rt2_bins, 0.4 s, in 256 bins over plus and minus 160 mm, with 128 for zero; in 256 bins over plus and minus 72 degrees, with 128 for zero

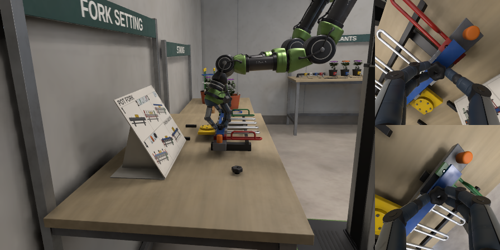R 605 -107 110, -13 -13 -98, -68 -71 18, 26, tips 0 -22 144, 12 21 146, -12 21 146. L 602 233 111, -15 -10 -98, 80 57 -18, 26, tips 0 22 145, 12 -21 146, -12 -22 146. Base. Camera 533 1370 396, 17 -95 -24, -99 -17 -4

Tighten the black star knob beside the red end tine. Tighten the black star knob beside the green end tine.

0 128 128 128 127 128 109 233 128 128 128 128 128 128 128 128 128 128 127 128 129 128 108 233 128 130 128 128 128 128 128 128 128 128 128 128
